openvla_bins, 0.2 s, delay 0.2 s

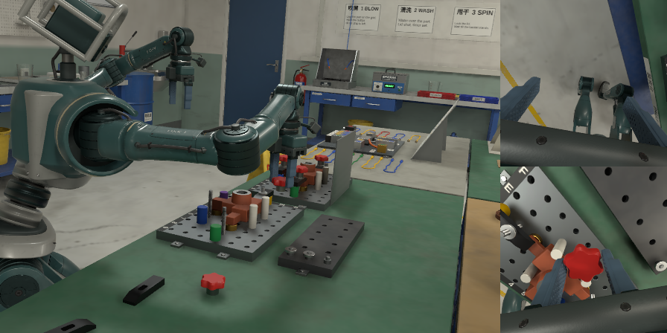R 79 34 1271, -6 97 23, 64 22 -74, 47. L -229 -208 1647, -6 97 24, 52 24 -82, 110. Base. Camera 467, 7 -97 -24

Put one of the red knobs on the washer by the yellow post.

120 120 156 129 108 124 86 128 128 128 128 128 128 255 128 128 128
